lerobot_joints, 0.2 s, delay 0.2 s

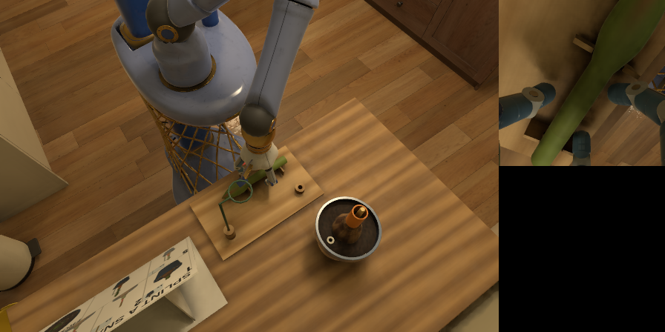R joints -52 51 -58 133 76 43 119, 385 8 37, 0 0 -100, -100 4 0, 53, tips 0 -35 146, 30 17 146, -30 17 147. Torso joints 583. Base. Camera 700 -198 843, -38 21 -90, 58 82 -5
{"j1.pos": -51.9, "j2.pos": 51.4, "j3.pos": -58.0, "j4.pos": 133.5, "j5.pos": 75.5, "j6.pos": 43.0, "j7.pos": 118.6, "grip.pos": 38, "thumb_x.pos": 0.0, "thumb_y.pos": -35.1, "thumb_z.pos": 146.5, "index_x.pos": 29.8, "index_y.pos": 17.2, "index_z.pos": 146.2, "middle_x.pos": -30.0, "middle_y.pos": 17.0, "middle_z.pos": 147.0, "t1.pos": 583.0, "forward.pos": 0.0, "left.pos": 0.0, "turn_left.pos": 0.0}

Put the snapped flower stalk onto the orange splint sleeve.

{"j1.pos": -51.9, "j2.pos": 51.4, "j3.pos": -58.0, "j4.pos": 133.5, "j5.pos": 75.6, "j6.pos": 43.0, "j7.pos": 118.6, "grip.pos": 30, "thumb_x.pos": 0.0, "thumb_y.pos": -28.8, "thumb_z.pos": 146.5, "index_x.pos": 25.8, "index_y.pos": 15.2, "index_z.pos": 146.2, "middle_x.pos": -25.0, "middle_y.pos": 14.0, "middle_z.pos": 146.0, "t1.pos": 583.0, "forward.pos": 0.0, "left.pos": 0.0, "turn_left.pos": 0.0}
